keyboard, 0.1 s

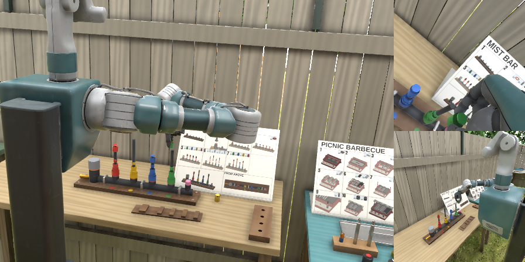R -77 499 1412, -1 100 -4, 17 5 98, 6, tips 16 32 124, 15 62 125, 7 45 62, -10 43 56, -22 42 50. Base. Camera 745, 2 30 95, 100 -5 0

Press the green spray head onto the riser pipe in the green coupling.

> d3 f2 w8 e1 x6
